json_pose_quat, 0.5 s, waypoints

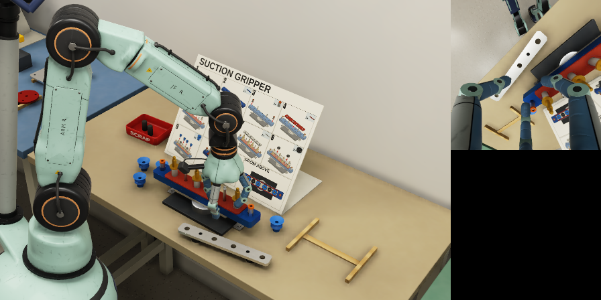R 282 -157 970, 0 1 -100, 83 55 0, 58, tips 0 -37 146, 32 18 146, -32 18 146. Base. Camera -428 -1112 1966, 49 65 -58, 81 -59 2
{"arm": {"position": [0.282, -0.157, 0.970], "rotation": [0.006, -0.474, -0.880, -0.005], "gripper": 0.058, "thumb": [0.000, -0.037, 0.146], "index": [0.032, 0.018, 0.146], "middle": [-0.032, 0.018, 0.146]}, "base": [0.000, 0.000, 0.000]}

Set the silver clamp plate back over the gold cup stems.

{"arm": {"position": [0.277, -0.182, 0.896], "rotation": [0.002, -0.526, -0.850, -0.001]}}
